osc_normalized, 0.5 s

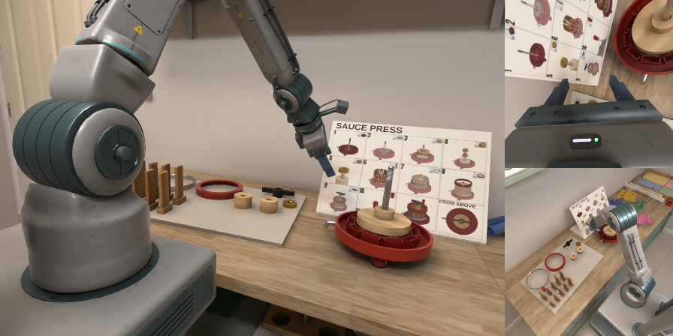R 600 -213 175, 54 -33 -77, -84 -30 -46, 78. Base. Camera -193 -337 344, 89 38 -24, 41 -91 4

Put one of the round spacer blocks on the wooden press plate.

[0.165, 0.562, -0.180, 0.436, 0.072, 0.162, -0.42, 0.000, 0.000, 0.000]
